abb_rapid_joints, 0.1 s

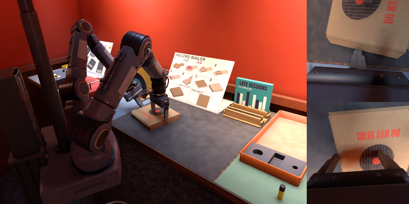R joints -37 57 -3 85 -14 49 36, 450 92 41, -1 6 -100, -17 98 6, 103. L joints 45 27 20 124 18 10 54, 420 272 22, 40 -33 -85, -90 -30 -31, 0. Torso joints 530. Base. Camera 27 -864 623, 34 83 -43, 91 -41 -6
T_ROB_R: MoveAbsJ [-36.7,57.5,-2.8,84.6,-14.4,48.9,35.7], vmax, fine, tool0;
T_ROB_R: g_MoveTo 103.4;
T_ROB_L: MoveAbsJ [44.6,27.5,20.0,124.1,18.0,9.7,54.2], vmax, fine, tool0;
T_ROB_L: g_MoveTo 0.0;
Set_torso [529.9];
Set_base [0.0,0.0,0.0];

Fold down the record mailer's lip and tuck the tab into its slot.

T_ROB_R: MoveAbsJ [-37.1,58.1,-3.2,84.4,-14.5,48.6,36.4], vmax, fine, tool0;
T_ROB_R: g_MoveTo 104.0;
T_ROB_L: MoveAbsJ [59.9,32.9,32.1,121.5,24.0,16.1,44.2], vmax, fine, tool0;
Set_base [0.0,0.1,0.0];
